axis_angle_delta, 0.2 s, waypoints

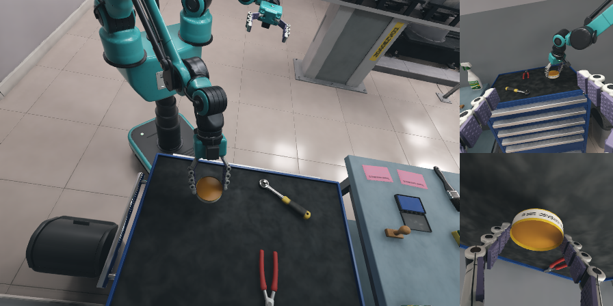R 724 -257 86, 42 -23 -88, 46 89 -1, 78. L 455 169 306, 67 -74 -7, -74 -67 6, 116. Camera 919 -468 694, -34 46 -82, 63 76 16

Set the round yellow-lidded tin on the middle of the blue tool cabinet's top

right position: 7.1 1.4 0.0; rotation: 0.02 -0.08 1.00 10.5; gripper: 6.7
left position: 0.0 0.0 0.0; rotation: -0.12 -0.97 -0.19 0.1
